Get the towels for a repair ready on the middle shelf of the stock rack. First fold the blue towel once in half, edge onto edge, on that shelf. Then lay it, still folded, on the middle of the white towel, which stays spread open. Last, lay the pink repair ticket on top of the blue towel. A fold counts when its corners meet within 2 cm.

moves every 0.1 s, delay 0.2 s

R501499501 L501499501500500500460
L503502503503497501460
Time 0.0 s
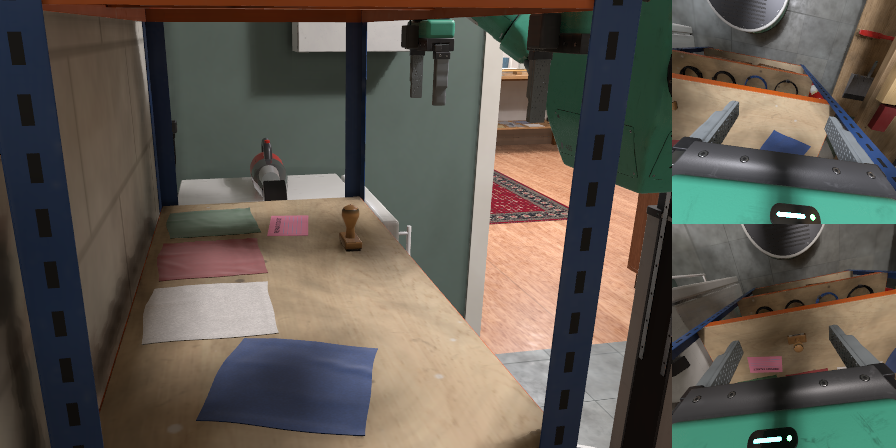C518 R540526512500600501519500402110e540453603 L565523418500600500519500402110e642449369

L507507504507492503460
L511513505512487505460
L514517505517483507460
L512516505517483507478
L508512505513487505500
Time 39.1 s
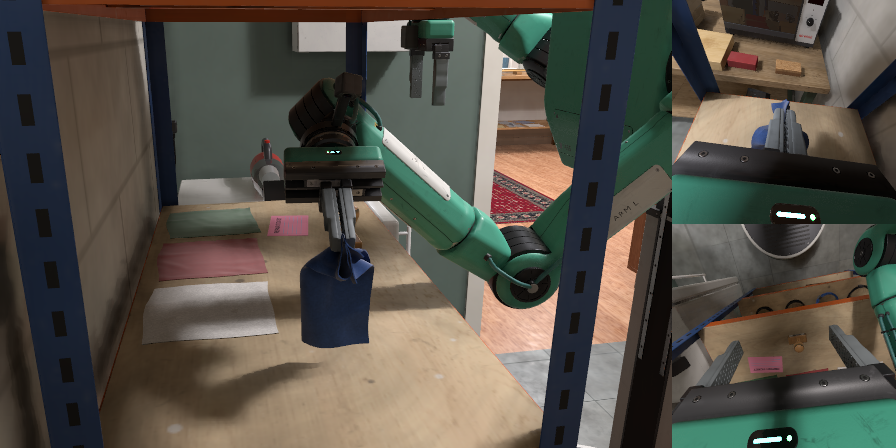C518 R540526513500600501519500402110e540453603 L502548396505548412400500494003e571580456

L488500532501531501500e520516504
L488499533500530501500e518515493
L489499533500530500500e516513477
L489499533500530500500e514511477
L489499532500531500500e513509482
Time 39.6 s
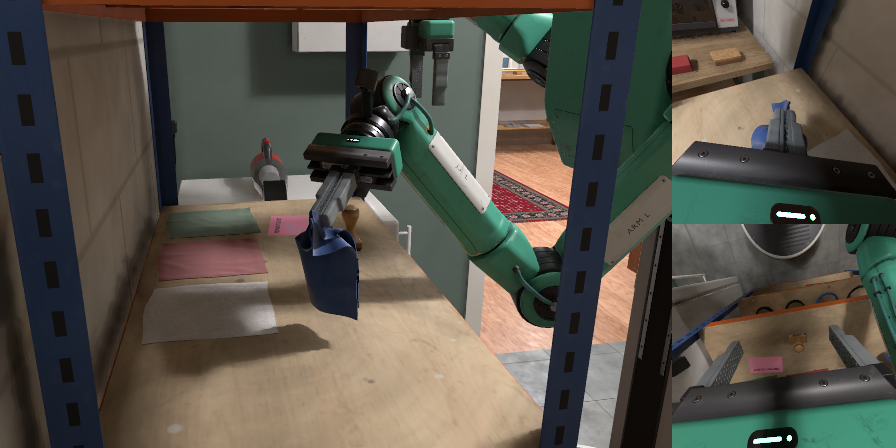C518 R540526513500600500519500402110e540453603 L495548415457547423413500548003e583590458

L488498533500531501500e509506469
L489498533501530501500e506501451
L491499529501526500500e502496445
L492500523501522499500e500492449
L494500518500517500500e500491458
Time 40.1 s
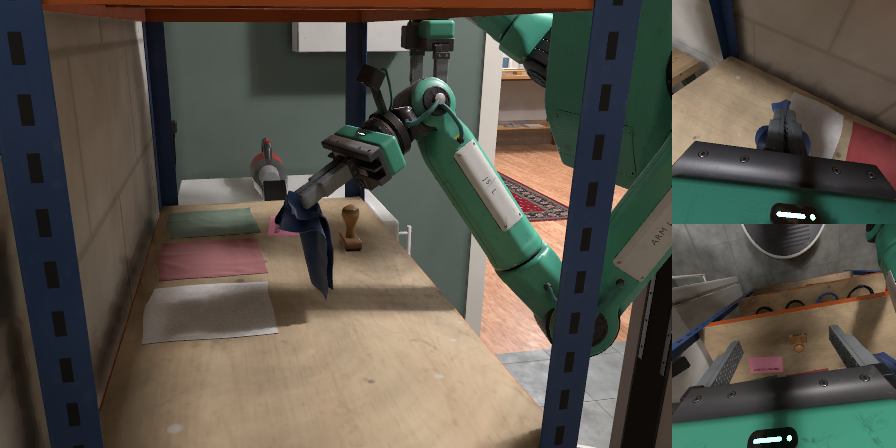C518 R540526513500600500519500402110e540453603 L489547433423546457451500587003e589594442

L496498513500513500500e500491467
L499499506501507500500e499494481
L500499501e499497492
Le499499498
hold
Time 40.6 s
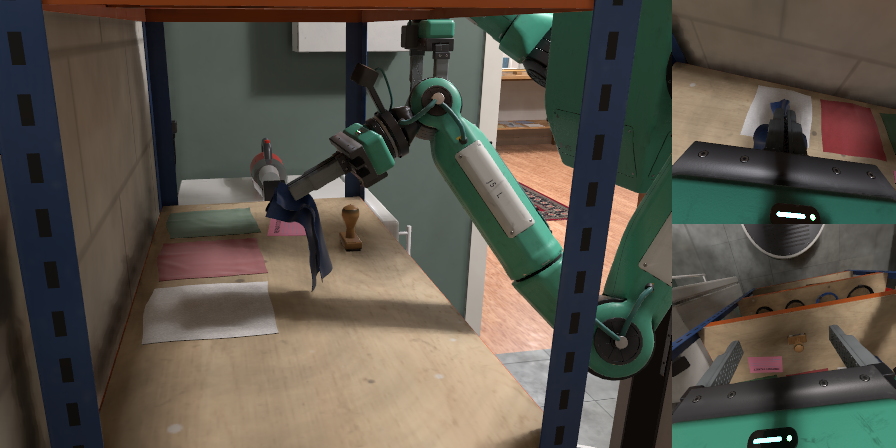C518 R540526512500600501519500402110e540453603 L486547442414547480477500597003e589590423

hold
hold
hold
hold
hold
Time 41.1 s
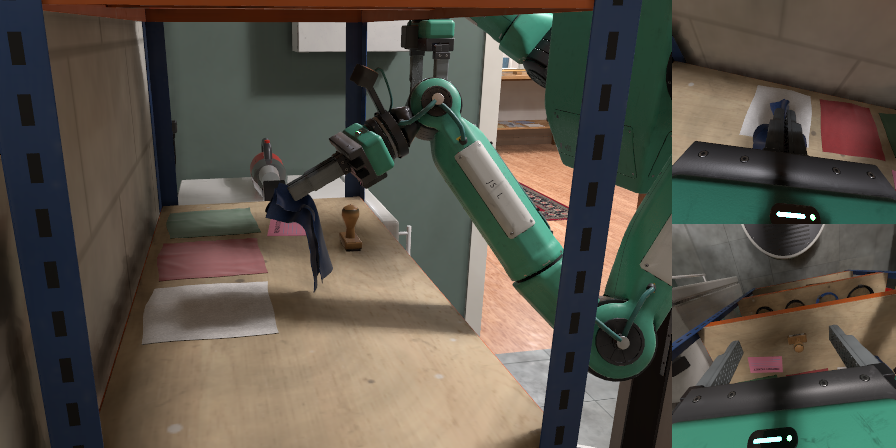C518 R540526512500600501519500402110e540453603 L485547442414547480477499597003e589590422

hold
hold
hold
hold
L494502500499500499500e496494491
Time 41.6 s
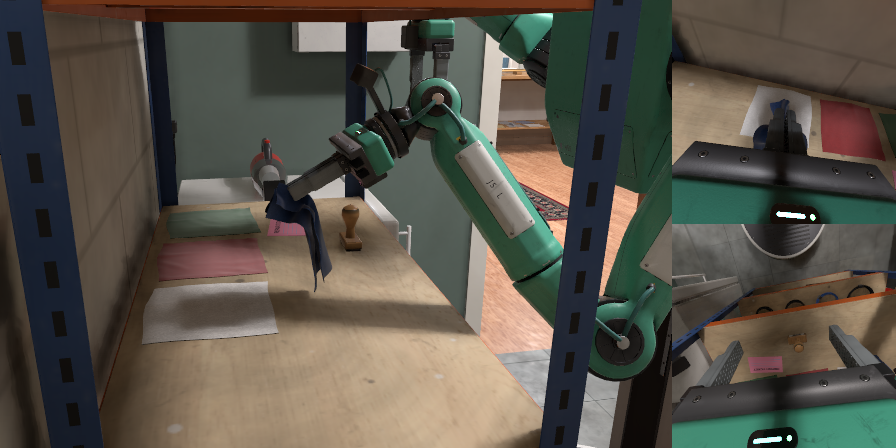C518 R540526512500600501519500402110e540453603 L485547441414547480477499597003e589590422

L487507499499500498500e493489484
L479511497500500498500e491490489
L474514496501500497500e490493498
L471514497501500497500e488492504
L471514497501501496500e486491505
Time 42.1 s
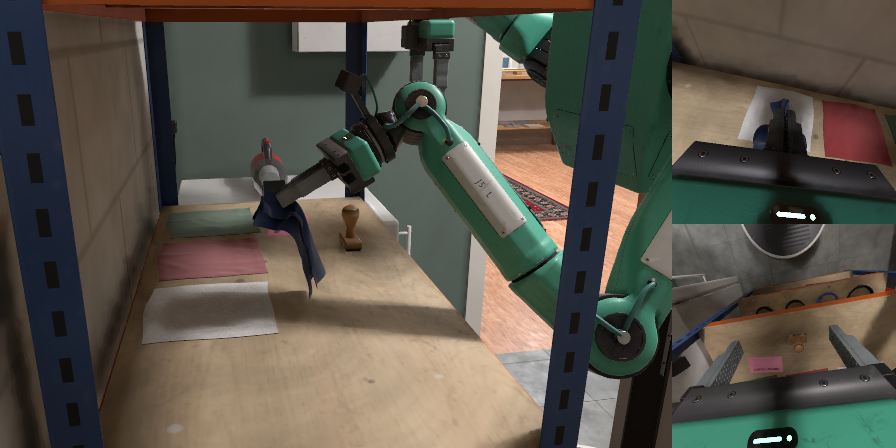C518 R540526512500600501519500402110e540453603 L480550441415549479477500597003e587587418

L472513495501501495500
L472513494502500494500
L472514494502500494500
L473515494502500494500
L475518494502500493500e483487508
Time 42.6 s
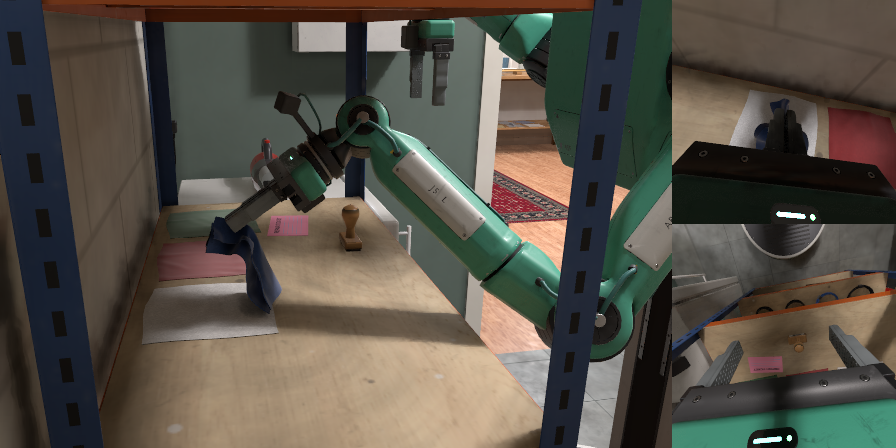C518 R540526512500600501519500402110e540453603 L464559438420557481477500597003e579581420

L476520494502500493500e484487509
L478522495501500493500e485487508
L480524496502500493500e485487507
L484527496502500492500e487489507
L487528497502501493500e489490507
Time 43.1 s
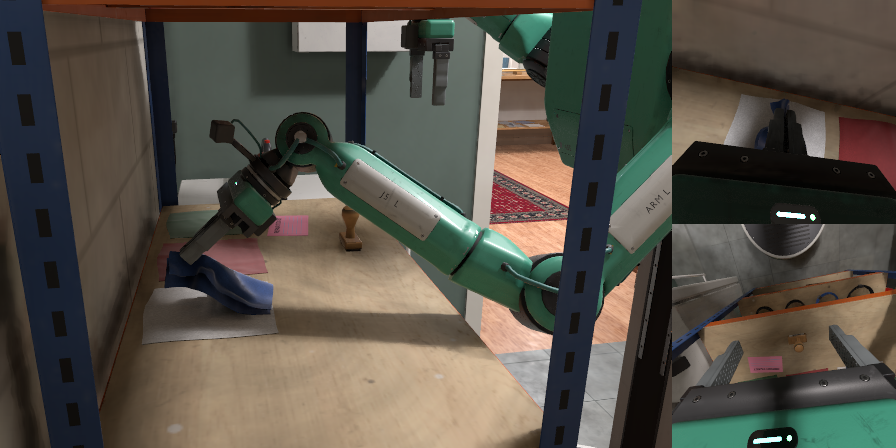C518 R540526512500600501519500402110e540453603 L450569435428567482477500597003e570574423

L492526498501501494500e493493506
L496521499501500496500
L499515499501500497500
L500509500
L501504500
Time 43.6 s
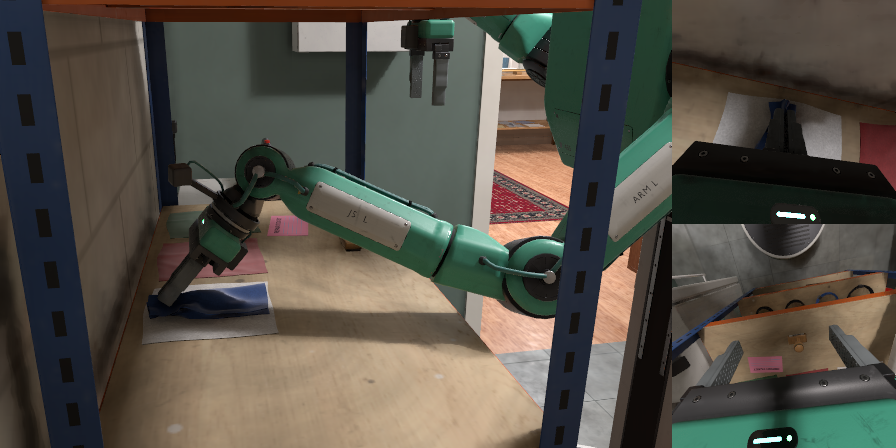C518 R540526512500600501519500402110e540453603 L443584434436576485477500597003e566571426

hold
hold
L501499500500500500500
hold
L501500500
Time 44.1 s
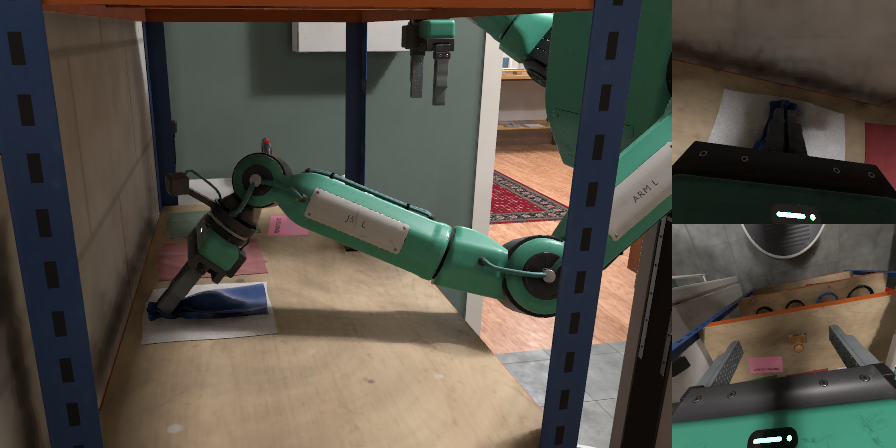C518 R540526512500600501519500402110e540453603 L442585434437576485477500597003e566571427

hold
hold
L501499500
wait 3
L501499500500500500540
L501499500500500500540
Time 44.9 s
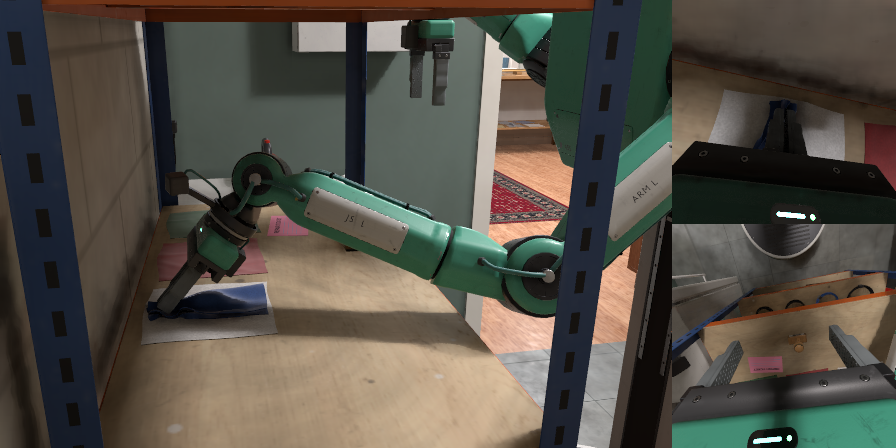C518 R540526512500600501519500402110e540453603 L442585434437576485477500597003e566571427

L501499500500500500534
hold
hold
hold
L501497500
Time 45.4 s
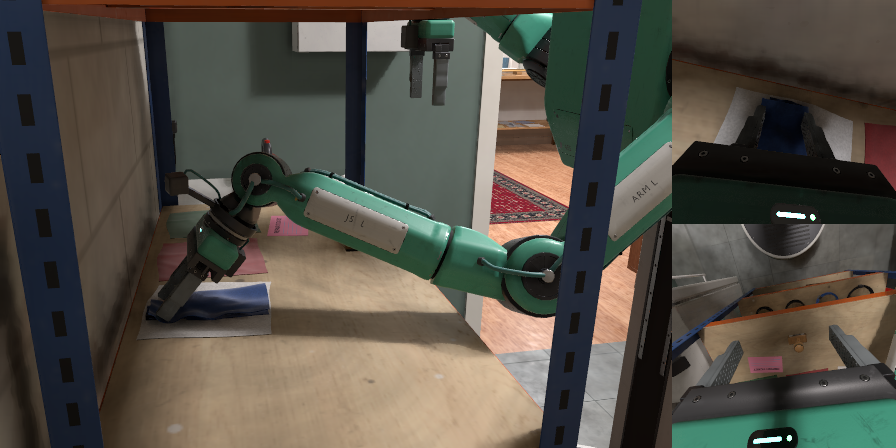C518 R540526512500600501519500402110e540453603 L442585434437576485477500597047e566571427

L502490500500500499500
L505481500
L518475503
L531475506
L531482507
L521489505
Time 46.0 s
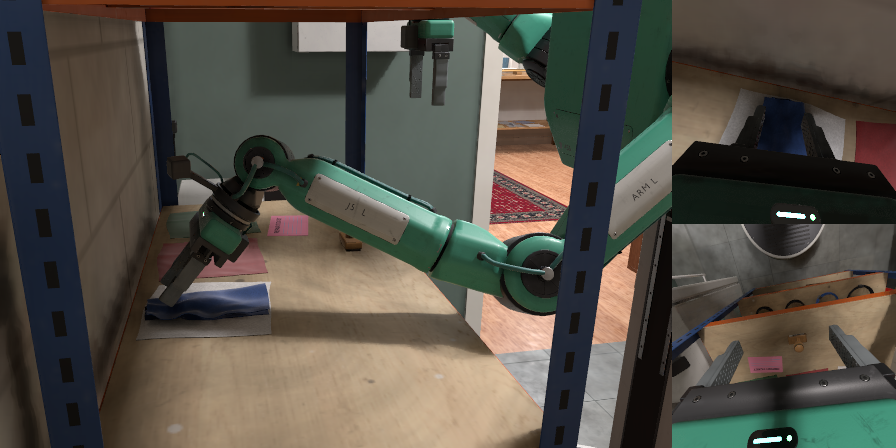C518 R539526512500600501519500402110e540453603 L445579434438577485477500597047e566570425

L510496502
hold
hold
hold
L502498501
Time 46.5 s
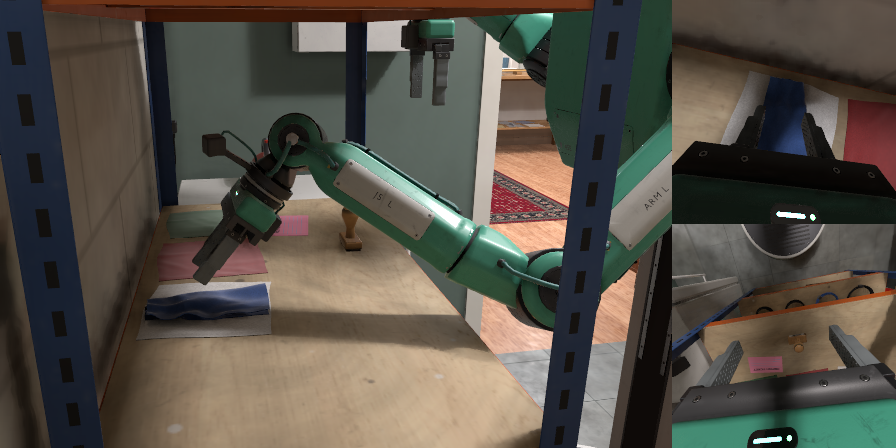C518 R540526512500600501519500402110e540453603 L454574436438577485477500597047e570574423

hold
L503498507502497498540
L505498518506492495540e490496521
L507496533511487492537e484493534
L510494548515482489500e480489544
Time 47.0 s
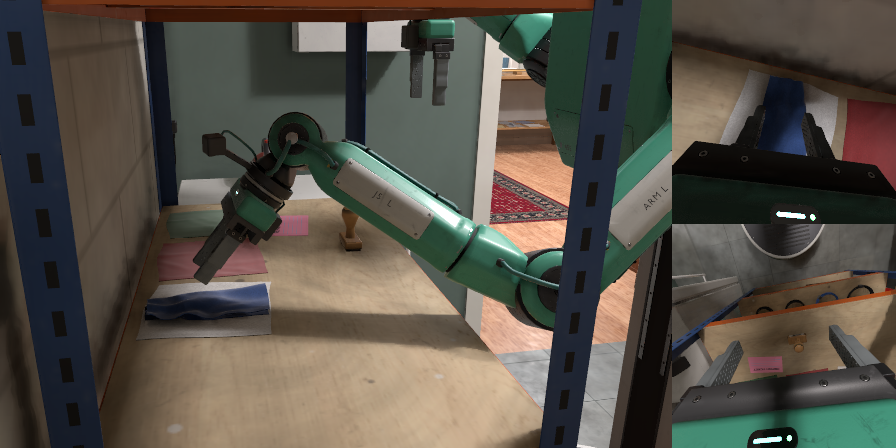C518 R540526512500600501519500402110e540453603 L455574437439578485476499597054e569573424

L512493555517479487500e479485549
L513493557517478486500
L513495557517478486500
L513496558518478487500e488480541
L514498558518479487500e490481528
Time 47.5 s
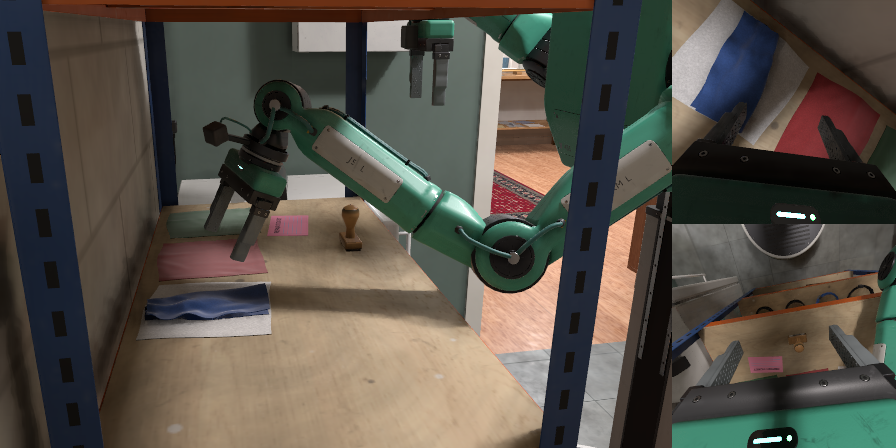C518 R540526513500600501519500402110e540453603 L460571462460591491444483581091e560568446

L515500558518479487500e491483518
L516503558518478487500e493487515
L516505558518478486500e496490514
L516507559518479486500e497492512
L516508559518479487500e499496508
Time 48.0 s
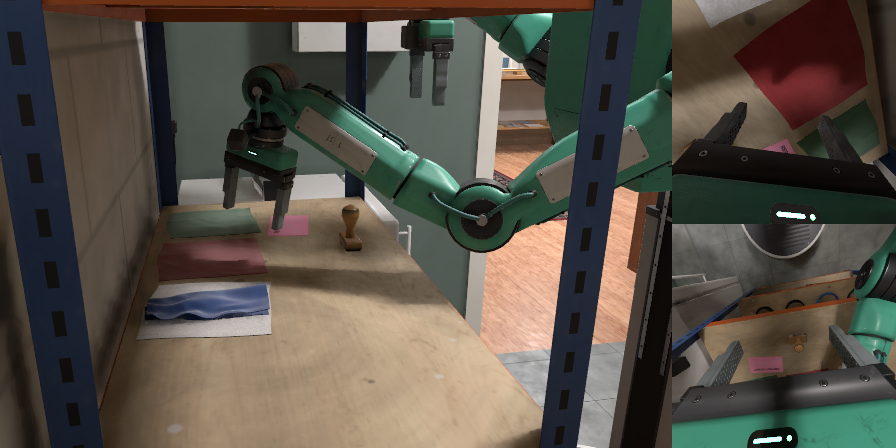C518 R540526513500600501519500402110e540453603 L467571493483598511413480545091e556560461

L515509555517480488500e501500506
L513508547515483490500e502502504
L511506537513486492500e502502502
L508503527510490494500e501501500
L505502516506494496500e500500499
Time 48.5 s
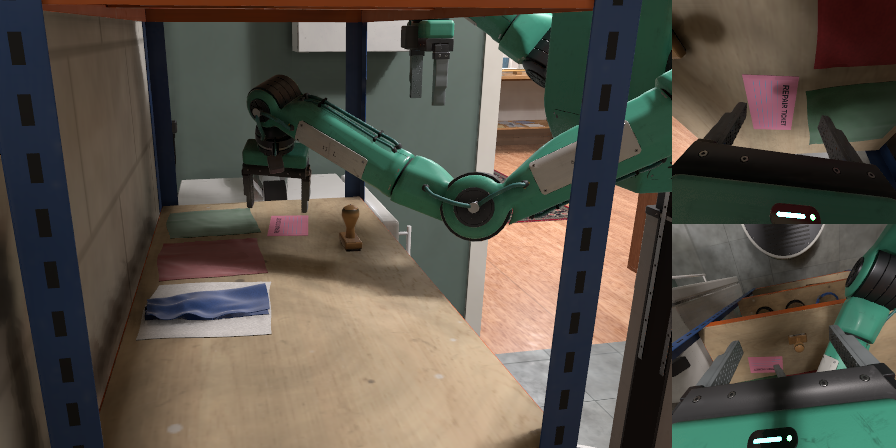C518 R540526513500600500519500402110e540453603 L474576523496593537400494505091e556559466

L503501506503497498500e499499499
hold
L501499499
hold
L503507500500501501500e500502496
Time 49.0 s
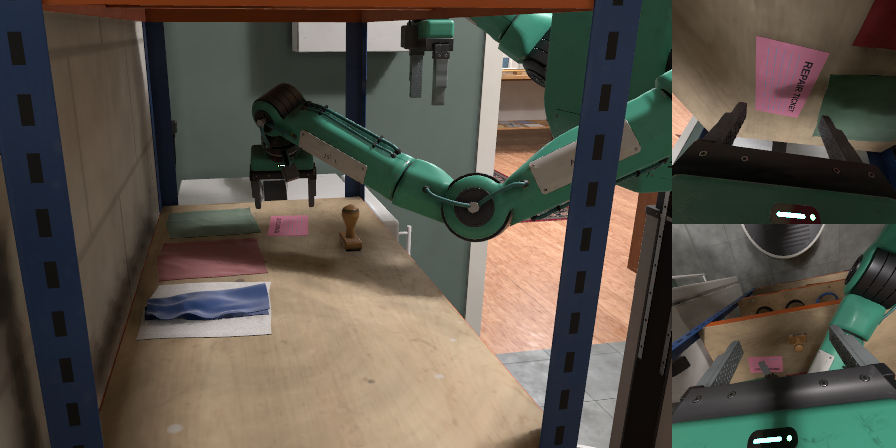C518 R540526513500600500519500402110e540453603 L476577531498589545400501494091e556559466

L507521500500502502500e502508487
L507526500500502501500e502507484
L505518500e500502489
L502508499e499499495
Le499499498
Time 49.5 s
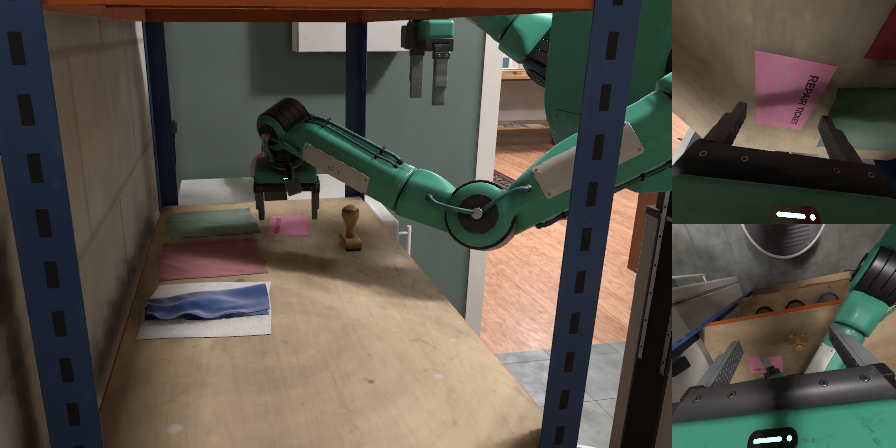C518 R540526513500600500519500402110e540453603 L478585532498589545400500496091e557562462

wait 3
L501501499
L501502499
hold
hold
L501503499
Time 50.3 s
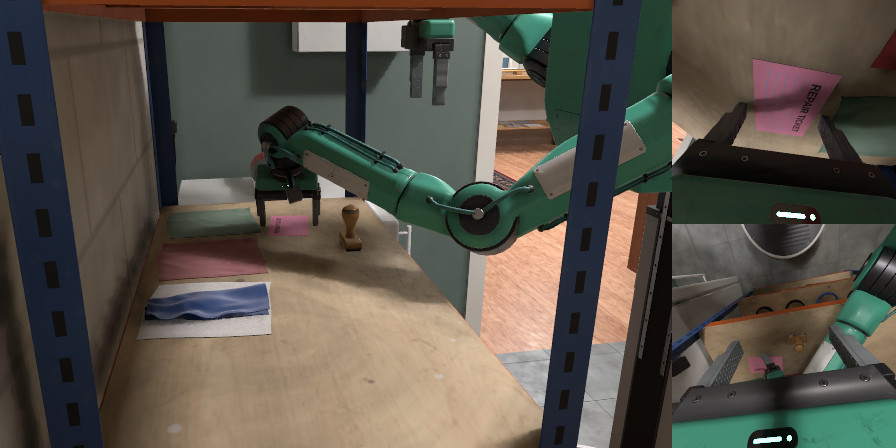C518 R540526513500600500519500402110e540453603 L478587532498589545400499497091e557562460

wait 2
L501503499500500500497
hold
L501503499500500500497
hold
L501503499500500500497
hold
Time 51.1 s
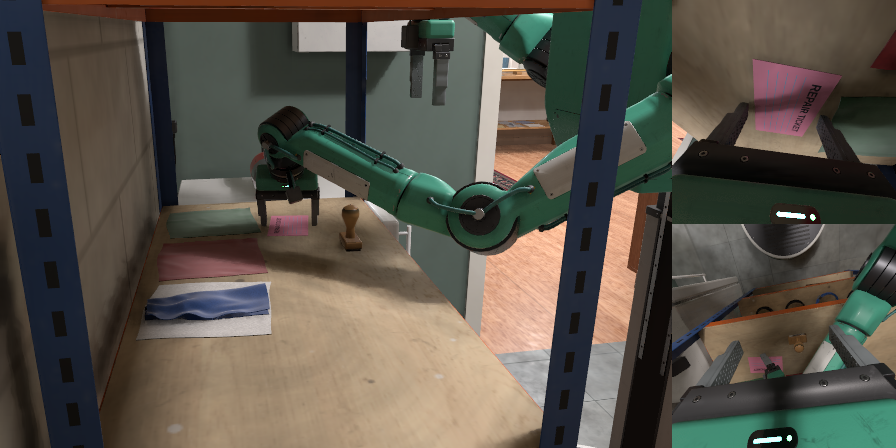C518 R540526513500600500519500402110e540453603 L478587532498589546400499497087e557562460

L501503499500500500497
hold
L501503499499500500497
hold
L501503499500500500497
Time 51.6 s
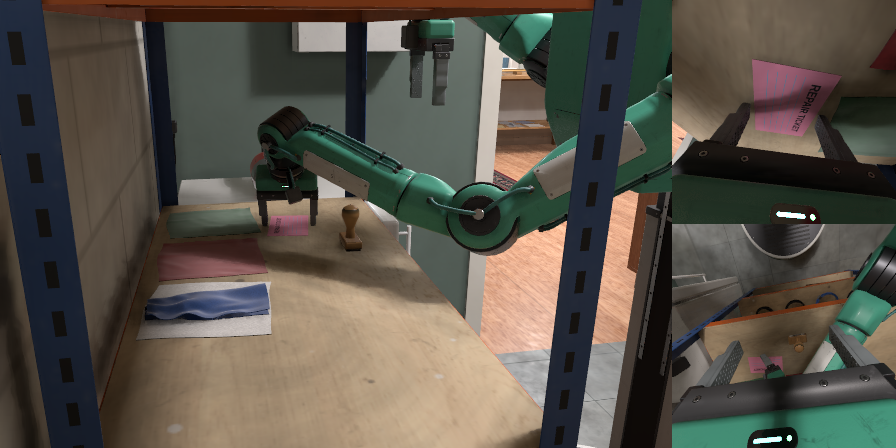C518 R540526513500600500519500402110e540453603 L478587532498589546400499497081e557563460

hold
L501503499500500500497
hold
L501503499500500500497
hold
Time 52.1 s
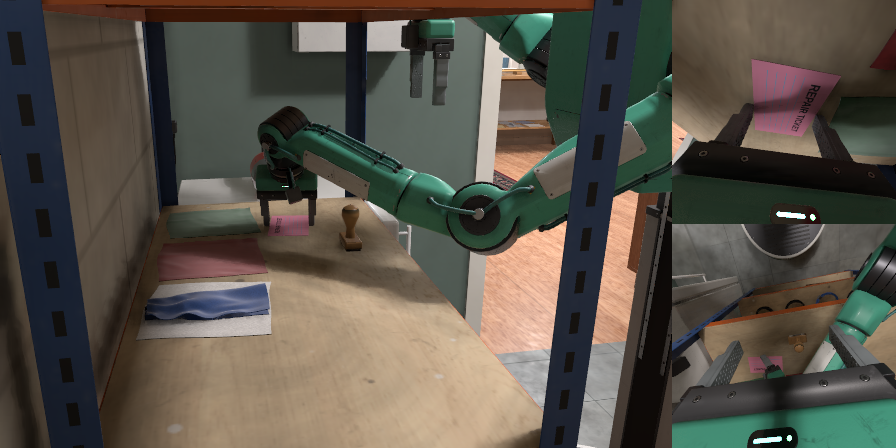C518 R540526513500600500519500402110e540453603 L478587532498589546400499497076e557562460

hold
L501503499499500500497
hold
hold
L501503499500500500500
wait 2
L501489499
L500476496500498499500
L495467483500491500500
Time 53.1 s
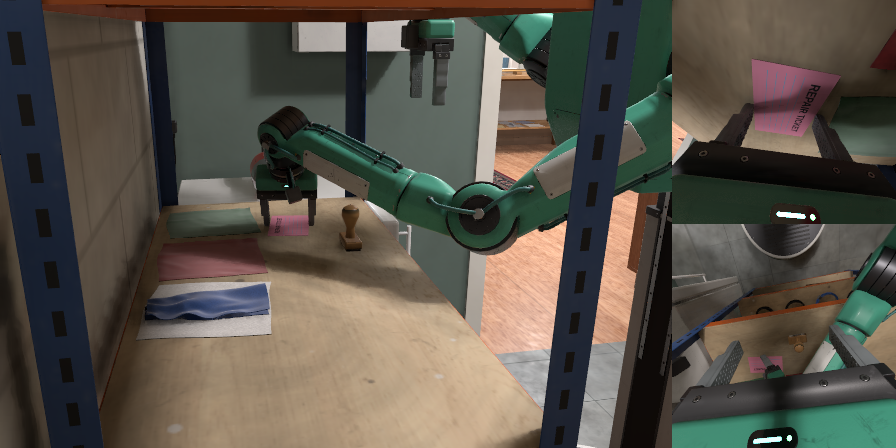C518 R540526513500600500519500402110e540453603 L478587532498589545400499497076e557562460

L489469466500482500500
L484478452500475500500
L481487445500471500500
L480493443500469500500
L480494443500469500500
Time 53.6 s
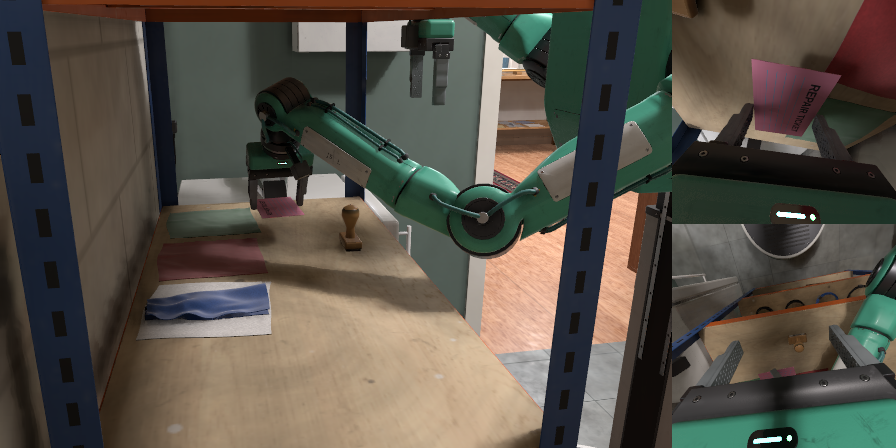C518 R540526513500600500519500402110e540453603 L472573516485589543405500468075e556561453

L481494443500470500500
L482495443499470500500
L486498443499469500500
L490502444500469500500
L493506444500469500500
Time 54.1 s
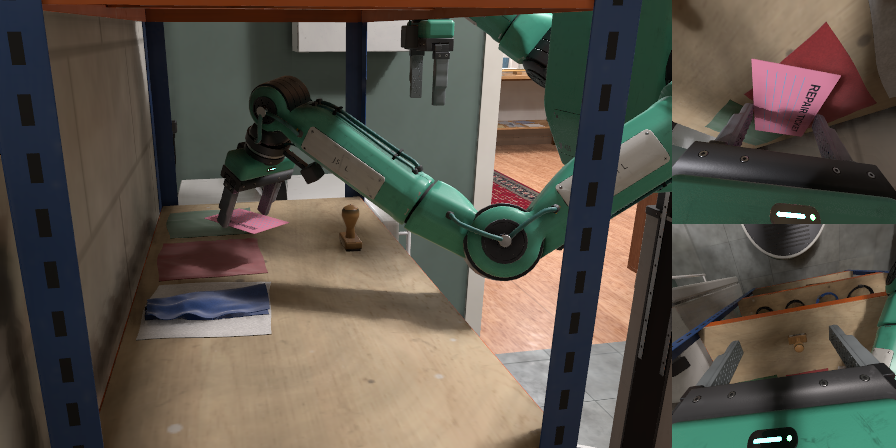C518 R540526513500600500519500402110e540453603 L461571486465589528438500422075e558564441

L495508444499469500500
L496508445499470500500
L497507446500470500500
L498507453500473500500
L498505460499478500500
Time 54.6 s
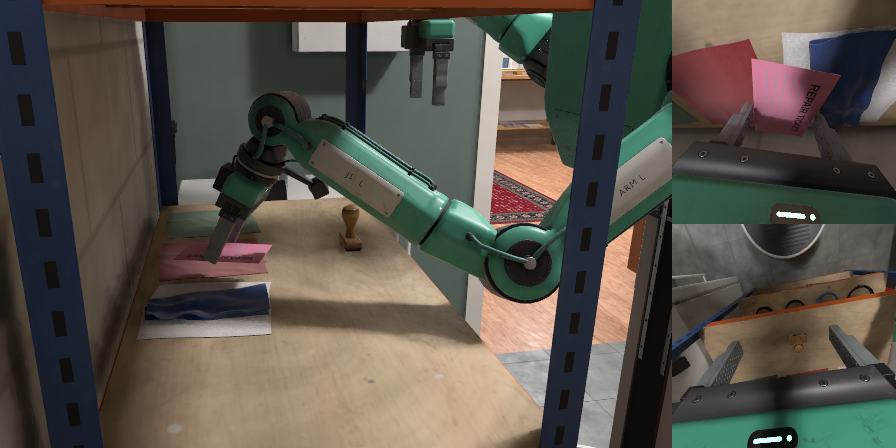C518 R540526512500600500519500402110e540453603 L457574456455589505490500401075e562568432

L499503471499484500500
L500502479500488500500
L500501489500493500500
L501500496
hold
